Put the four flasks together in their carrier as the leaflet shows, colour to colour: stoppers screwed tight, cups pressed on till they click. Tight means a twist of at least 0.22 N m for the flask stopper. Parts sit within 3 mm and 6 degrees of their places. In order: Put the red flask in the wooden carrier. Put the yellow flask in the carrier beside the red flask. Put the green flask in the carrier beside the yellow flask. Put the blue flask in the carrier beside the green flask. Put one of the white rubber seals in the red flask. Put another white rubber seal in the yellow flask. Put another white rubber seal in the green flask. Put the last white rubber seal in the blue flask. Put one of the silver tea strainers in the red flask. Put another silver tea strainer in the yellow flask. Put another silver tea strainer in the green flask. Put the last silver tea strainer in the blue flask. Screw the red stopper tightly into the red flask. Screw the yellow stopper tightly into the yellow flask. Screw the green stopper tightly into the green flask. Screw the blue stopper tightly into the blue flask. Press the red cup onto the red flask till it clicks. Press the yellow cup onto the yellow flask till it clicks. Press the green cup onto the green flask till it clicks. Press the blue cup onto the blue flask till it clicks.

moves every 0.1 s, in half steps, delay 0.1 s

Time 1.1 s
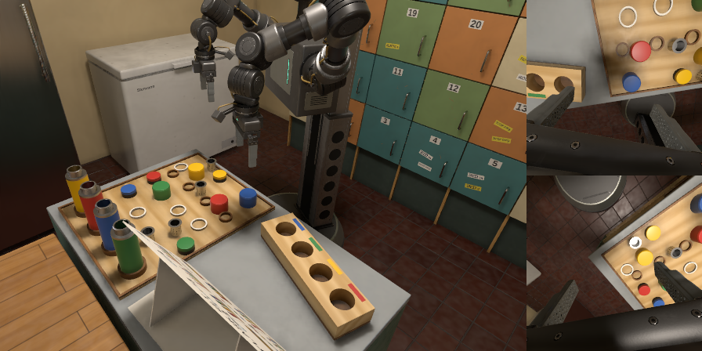C535 R452625556500600500534500406110e454546619 L490635471500600500466500594110e547536477

hold
R500496500 L500496500
R500488500e500488500 L500488500e500488500
R500476500e500476500 L500476500e500476500
R500464502e498464500 L500464500e500464498
R500456502e500456500 L500456502e500456500
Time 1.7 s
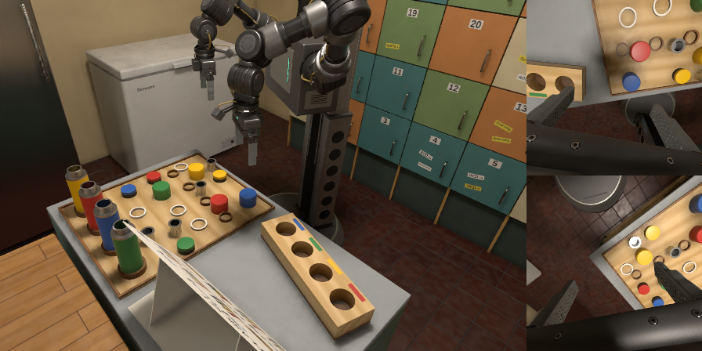C535 R452622556500600500534500406110e454542619 L490632471500600500466500594110e547532478

R500446500e502448502 L500444502e502450504
R500442500e506446500 L500442502e504448504
R500446500e502450500 L500446500e502450502
R502448502e502450500 L500450500e500450502
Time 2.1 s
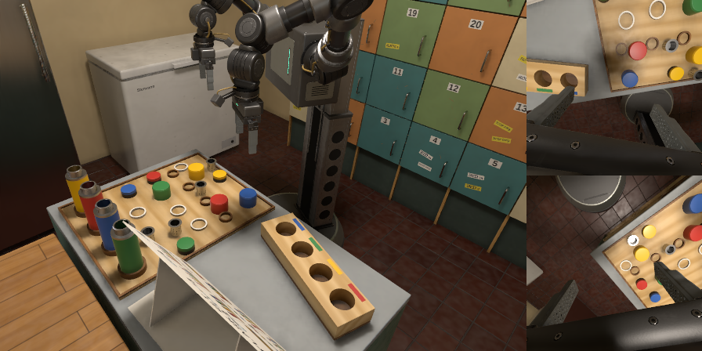C535 R452611556500600500534500406110e455532619 L490622471500600500466500594110e548523478

R500454500e498454500 L500454500e500454500
R500454500e500454500 L500454500e500454500
R500454500e500454500 L500454500e500454500
R500456502e500454500 L500454502e500454500
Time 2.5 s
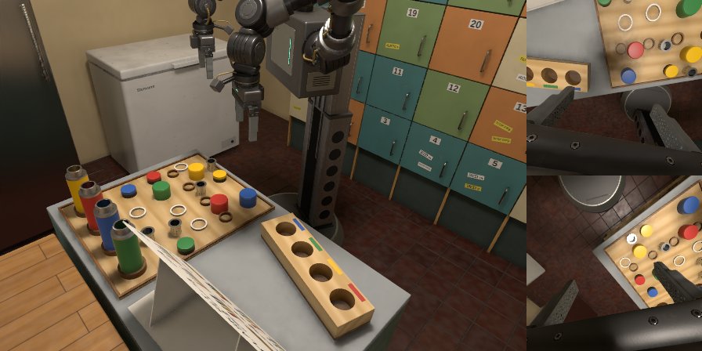C535 R452602556500600500534500406110e455523619 L490612471500600500466500594110e548513478

R500454502e500454500 L500454502e500454500
R500454500e500454500 L500454502e500454500
R500452500e500454500 L500454500e500454500
R500454500e500454500 L500454500e500454500
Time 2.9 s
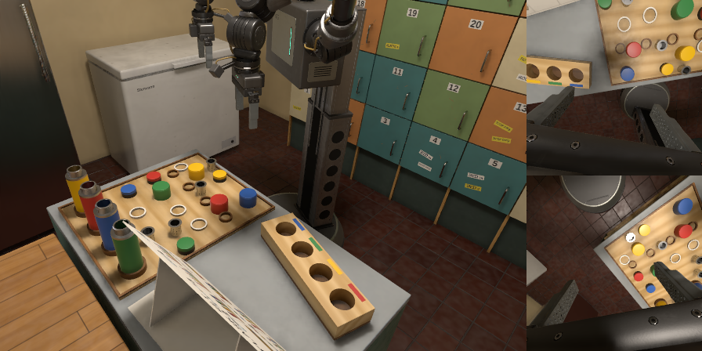C535 R452593556500600500534500406110e455514619 L490603471500600500466500594110e548504478

R500456500e498456500 L500456500e500456498
R500456500e498454500 L500454500e500454498
R500454502e498454500 L500454500e500454500
R500452502e500454500 L500452500e500452502
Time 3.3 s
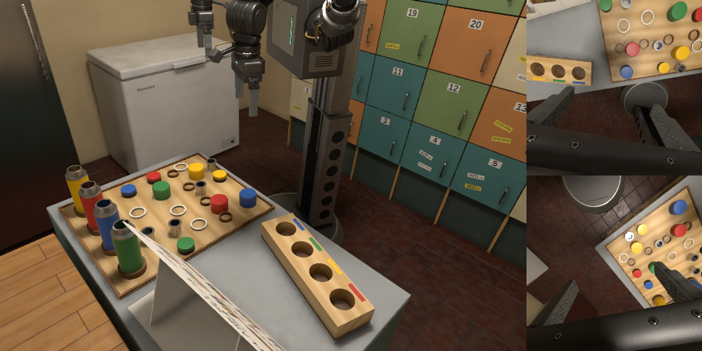C535 R452584556500600500534500406110e454505619 L490594471500600500466500594110e548495478

R500454502e500456500 L500454502e500454500
R500462500e498458498 L500460502e498458496
R500472500e494466498 L500472502e496466494
Re496480498 L500486500e498480496
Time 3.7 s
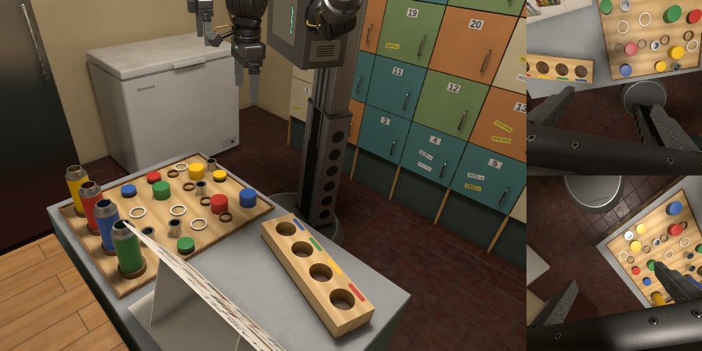C535 R452576556500600500534500406110e454497619 L490586471500600500466500594110e547487478

R500494500
hold
hold
hold
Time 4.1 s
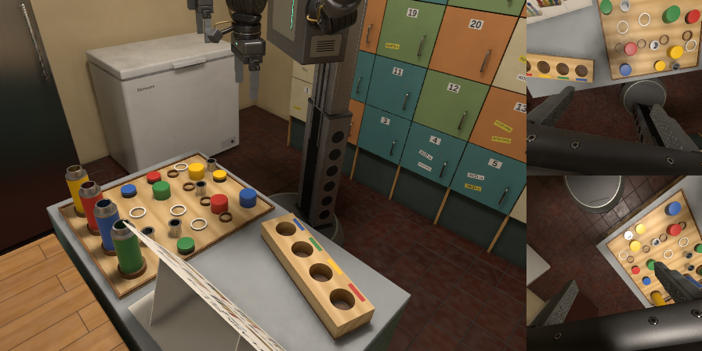C535 R452575556500600500534500406110e454496619 L490585471500600500466500594110e547487477

hold
hold
L500498500 B500500503
B499500509
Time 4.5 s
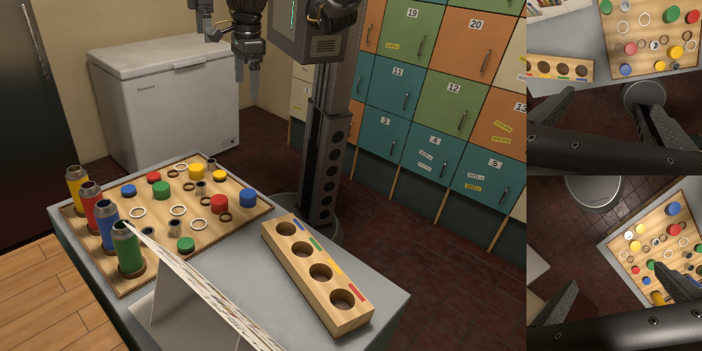C535 R452575556500600500534500406110e454496619 L490585471500600500466500594110e548486477

B499500516
B498500522
R504500498 B498500527
L504500500 B497500533
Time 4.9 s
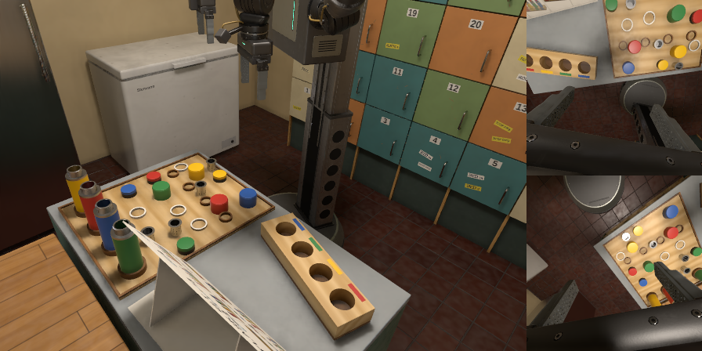C535 R456575552500600500538500408110e454496613 L498585468500600500462500592110e556486478

B496500539
L502500500 B496500545
B496500550
R502498500 B495500555
